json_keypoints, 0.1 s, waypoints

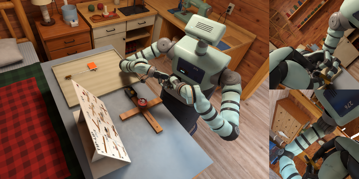R 385 17 228, 42 90 -11, -90 43 0, 2, tips 17 28 91, 16 48 92, 5 38 53. L 391 16 243, -21 -40 -90, 27 86 -44, 0, tips 13 -31 104, 13 -50 105, 5 -37 54. Base. Camera 1023 298 913, -52 -43 -74, -69 72 7
{"right": {"points": [334.5, -91.3, 240.9, 395.3, 11.9, 227.9, 375.1, 21.4, 228.0], "thumb": [16.9, 28.3, 90.9], "index": [16.1, 48.0, 91.9], "middle": [5.2, 38.5, 52.5]}, "left": {"points": [415.7, 63.1, 350.5, 393.8, 24.2, 238.6, 388.3, 7.0, 247.5], "thumb": [12.8, -30.5, 103.9], "index": [13.1, -49.7, 105.3], "middle": [5.3, -36.9, 54.5]}, "base": [0.0, 0.0, 0.000]}

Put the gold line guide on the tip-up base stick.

{"right": {"points": [333.5, -91.0, 241.4, 394.5, 12.0, 228.0, 375.6, 21.0, 228.1], "thumb": [16.4, 31.8, 89.4], "index": [16.1, 45.0, 90.4], "middle": [5.2, 38.5, 52.6]}, "left": {"points": [415.3, 64.1, 350.2, 393.9, 24.4, 238.6, 388.3, 7.2, 247.6], "thumb": [14.8, -46.2, 97.6], "index": [16.1, -32.7, 98.8], "middle": [5.2, -37.9, 52.8]}, "base": [0.3, 0.7, 0.000]}
